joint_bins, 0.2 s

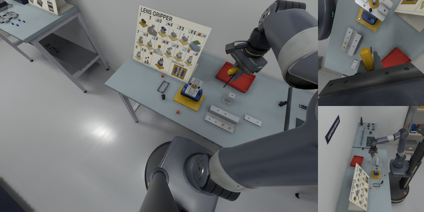R joints -12 16 84 -1 80 -124, 447 78 210, 0 -2 -100, 69 73 -1, 17. Torso joints 457. Base. Head 30 64. Camera -6 185 611, 38 22 -90, 50 -87 0

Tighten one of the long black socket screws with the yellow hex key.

109 120 126 128 138 78 0 128 128 128 128 128 128
